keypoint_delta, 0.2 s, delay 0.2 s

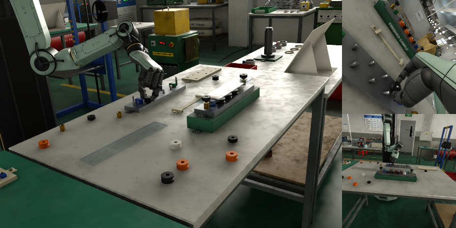R -109 398 1198, -17 94 -30, 79 -5 -61, 13, tips 18 33 148, 21 77 150, 8 54 75, -14 52 67. Base. Camera 435, -2 37 93, 100 6 0

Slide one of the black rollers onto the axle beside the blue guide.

R500497500496501503503501497t500499500i500501500m500500500r500500500 B500500500
